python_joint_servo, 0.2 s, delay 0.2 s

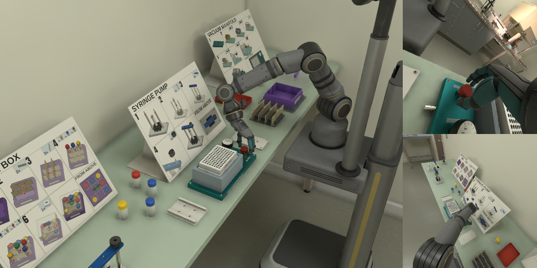R joints -58 26 -22 95 42 83 -132, 287 309 60, 1 0 -100, -90 44 -1, 42, tips 13 12 104, 18 66 106, 3 66 106. Torso joints 530. Base. Camera -202 1471 974, 41 -72 -56, -87 -50 -1
arm.servo_j([-1.012, 0.455, -0.388, 1.664, 0.727, 1.450, -2.299])
arm.gripper.move(0.042)
arm.move_thumb(0.013, 0.012, 0.104)
arm.move_index(0.018, 0.066, 0.106)
arm.move_middle(0.003, 0.066, 0.106)
torso.move(0.530)
base.move(0.000, 0.000, 0.000)

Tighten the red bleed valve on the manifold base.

arm.servo_j([-1.021, 0.644, -0.295, 1.366, 0.440, 1.758, -2.752])
arm.gripper.move(0.041)
arm.move_middle(0.003, 0.066, 0.105)
